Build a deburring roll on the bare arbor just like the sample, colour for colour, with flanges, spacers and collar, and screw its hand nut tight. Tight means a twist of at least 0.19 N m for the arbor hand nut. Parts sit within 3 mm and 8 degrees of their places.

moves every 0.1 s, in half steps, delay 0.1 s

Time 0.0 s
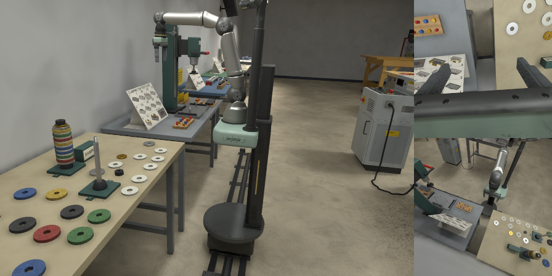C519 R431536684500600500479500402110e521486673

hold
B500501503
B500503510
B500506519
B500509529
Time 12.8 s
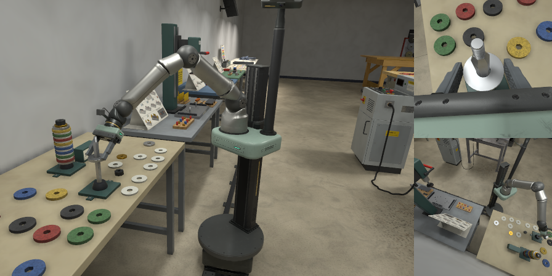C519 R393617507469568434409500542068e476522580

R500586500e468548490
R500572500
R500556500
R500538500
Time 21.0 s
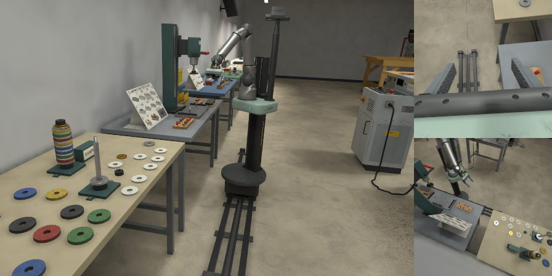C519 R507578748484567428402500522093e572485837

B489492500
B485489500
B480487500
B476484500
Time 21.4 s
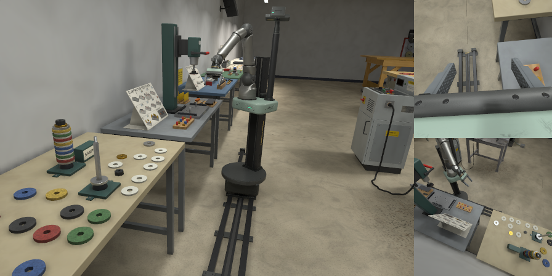C519 R508578753484567428402500522093e573485842

B472481500
B468478500
B464476500
B461474500
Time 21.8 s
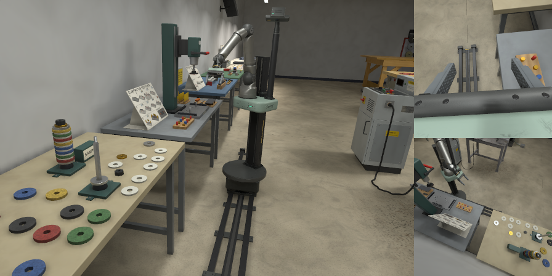C519 R511578767484567428402500522093e576485857

B459472500
B456470500
B453468500
B450466500
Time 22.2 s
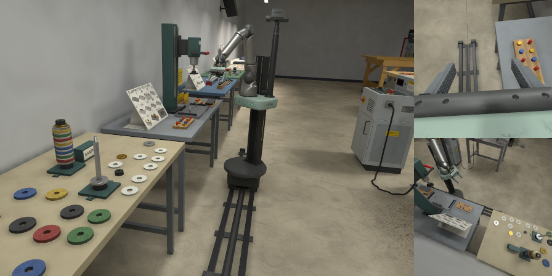C519 R516578789484567428402500522093e581485879

B448464500
B446463500
B444463500
B443461500
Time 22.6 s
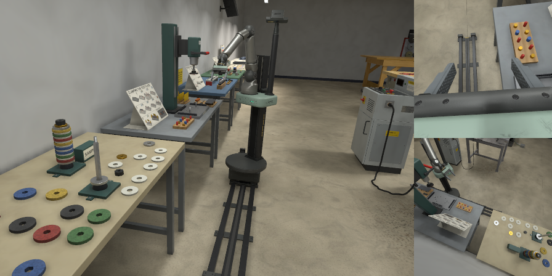C519 R521578816484567428402500522093e587485906

B442460500
B440460500
B440460500
B440459500
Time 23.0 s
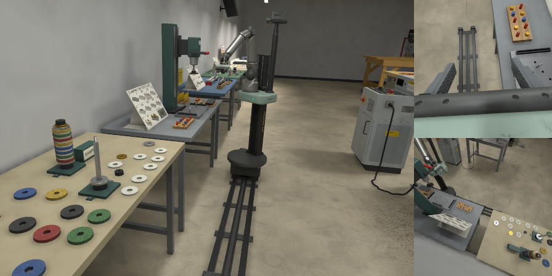C519 R528578847484567428402500522093e593485937

B441459500
B441460500
B441460500
B442461500
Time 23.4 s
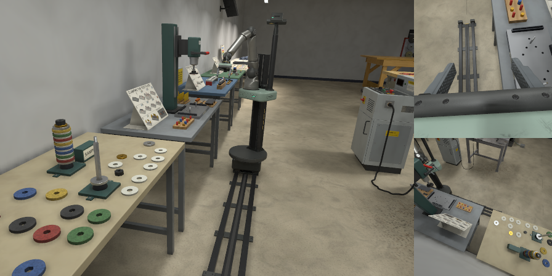C519 R535578879484567428402500522093e600485969

B443462500
B446463500
B447464500
B449466500
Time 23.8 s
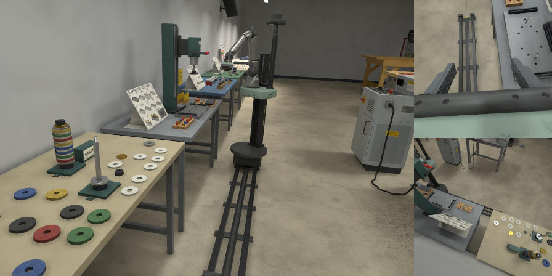C519 R541578909484567428402500522093e606485999

B452467500
B455469500
B457471500
B460473500
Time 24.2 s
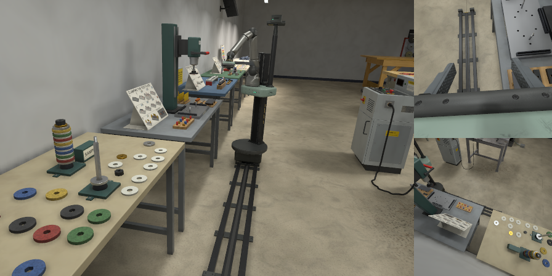C519 R546578935484567428402500522093e612485999

B464476500
B468478500
B472480500
B475483500
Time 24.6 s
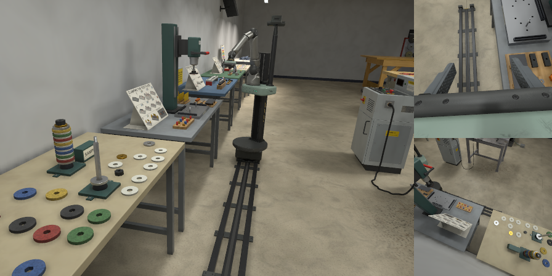C519 R551578954484567428402499522093e616485999

B485491500
hold
hold
hold
